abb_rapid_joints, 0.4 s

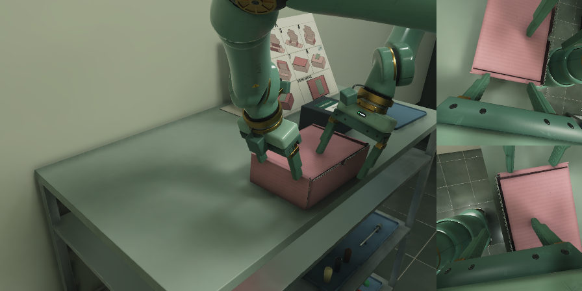R joints 93 10 -114 110 77 -63 38, 371 61 896, 18 31 -93, 98 -1 19, 90. L joints 112 41 -141 104 -66 35 113, 444 180 902, 0 -43 -90, -100 2 -1, 79. Torso joints 353. Base. Camera 42 743 1290, 64 -62 -45, -70 -72 1
T_ROB_R: MoveAbsJ [93.1,9.5,-114.4,110.0,77.0,-62.7,38.1], vmax, fine, tool0;
T_ROB_R: g_MoveTo 90.5;
T_ROB_L: MoveAbsJ [112.3,41.2,-141.2,104.3,-66.1,34.7,113.0], vmax, fine, tool0;
T_ROB_L: g_MoveTo 79.4;
Set_torso [353.4];
Set_base [0.0,0.0,0.0];

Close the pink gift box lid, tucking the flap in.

T_ROB_R: MoveAbsJ [94.8,9.9,-113.8,111.2,79.0,-63.4,38.1], vmax, fine, tool0;
T_ROB_R: g_MoveTo 82.0;
T_ROB_L: MoveAbsJ [110.6,41.3,-139.9,103.8,-68.9,35.8,114.5], vmax, fine, tool0;
T_ROB_L: g_MoveTo 79.7;
Set_torso [358.0];
